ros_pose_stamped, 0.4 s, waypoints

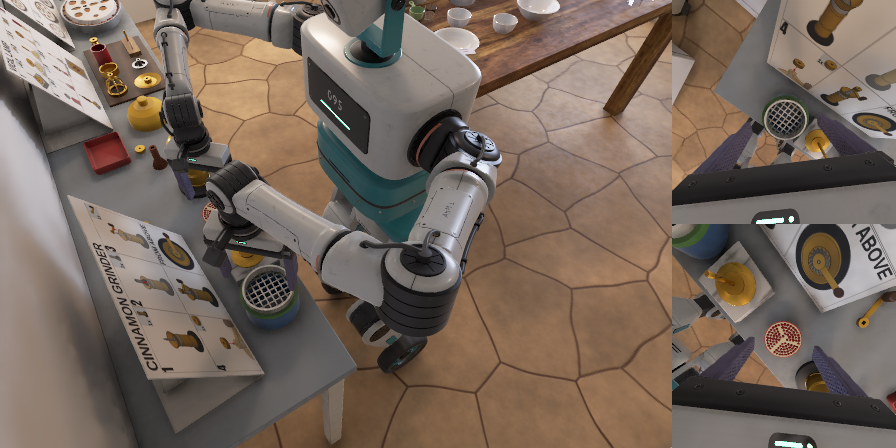R 383 -178 92, 0 0 -100, 71 -71 0, 108. L 399 121 169, 0 0 -100, 71 -71 0, 120. Base. Camera 501 545 896, -32 -50 -81, -84 54 0
right_pose: {position: {x: 0.3829, y: -0.1782, z: 0.0917}, orientation: {x: -0.924, y: -0.381, z: -0.001, w: 0.002}}
right_gripper: {position: 0.1077}
left_pose: {position: {x: 0.3993, y: 0.1206, z: 0.1687}, orientation: {x: -0.924, y: -0.383, z: 0.001, w: 0.000}}
left_gripper: {position: 0.1204}
base: {forward: 0.0000, left: 0.0000, turn_left: 0.000}

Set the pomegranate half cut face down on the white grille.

right_pose: {position: {x: 0.3829, y: -0.1785, z: 0.0437}, orientation: {x: -0.925, y: -0.380, z: 0.000, w: 0.002}}
left_pose: {position: {x: 0.4052, y: 0.1006, z: 0.1904}, orientation: {x: -0.899, y: -0.423, z: 0.084, w: -0.084}}
left_gripper: {position: 0.0994}
base: {forward: -0.0002, left: 0.0000, turn_left: 0.000}
